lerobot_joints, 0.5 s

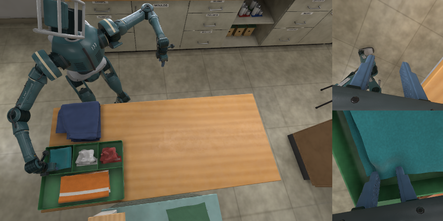R joints 44 63 -44 57 -106 81 17, 457 -572 29, 2 3 -100, 50 87 4, 28. L joints 97 100 -97 121 -91 90 -88, 307 448 175, 1 0 -100, 94 -34 1, 44. Torso joints 412. Base. Camera 938 -159 1323, -25 30 -92, 64 76 8
{"right_j1.pos": 43.8, "right_j2.pos": 62.5, "right_j3.pos": -44.3, "right_j4.pos": 57.2, "right_j5.pos": -106.0, "right_j6.pos": 81.1, "right_j7.pos": 17.3, "right_grip.pos": 26, "left_j1.pos": 97.5, "left_j2.pos": 99.5, "left_j3.pos": -97.3, "left_j4.pos": 120.7, "left_j5.pos": -91.1, "left_j6.pos": 90.3, "left_j7.pos": -88.3, "left_grip.pos": 40, "t1.pos": 411.9, "forward.pos": 0.0, "left.pos": 0.0, "turn_left.pos": 0.0}

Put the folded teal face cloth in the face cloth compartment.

{"right_j1.pos": 44.9, "right_j2.pos": 63.7, "right_j3.pos": -43.6, "right_j4.pos": 58.0, "right_j5.pos": -104.5, "right_j6.pos": 83.5, "right_j7.pos": 16.6, "right_grip.pos": 26, "left_j1.pos": 97.5, "left_j2.pos": 99.5, "left_j3.pos": -97.3, "left_j4.pos": 120.7, "left_j5.pos": -91.0, "left_j6.pos": 90.4, "left_j7.pos": -88.3, "left_grip.pos": 40, "t1.pos": 411.9, "forward.pos": 0.0, "left.pos": 0.0, "turn_left.pos": 0.0}
